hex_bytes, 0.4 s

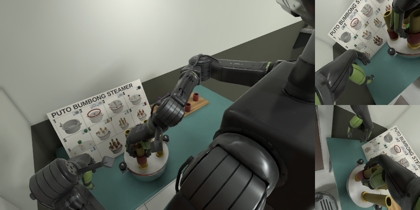R -87 484 338, 0 100 -1, -98 0 21, 30, tips 15 24 125, 24 69 125, 7 69 126, -10 43 56, -22 42 51. L -246 497 260, 0 100 0, 35 0 -94, 41, tips 15 -19 124, 23 -75 125, 6 -75 125, -10 -40 66, -22 -39 60. Base. Camera 1470, -4 62 78, 100 6 0

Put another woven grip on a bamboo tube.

8017F487B800800800D7D800800800800800800800800800800800800800800800800800800800800800933800800800800800800800800800800800800800800800800800800
